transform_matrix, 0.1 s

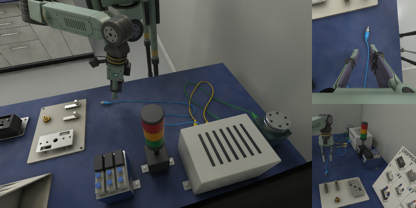R 552 -116 944, -4 -26 -97, -98 19 -1, 27. Base. Camera 1018 -46 1394, -62 12 -77, 24 97 -4
matrix: -0.188 -0.981 -0.039 0.552 -0.948 0.191 -0.256 -0.116 0.258 -0.011 -0.966 0.944; gripper: 0.027
base: 0.000 0.000 0.000

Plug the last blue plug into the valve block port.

matrix: -0.300 -0.951 -0.078 0.543 -0.918 0.310 -0.246 -0.129 0.258 -0.002 -0.966 0.933
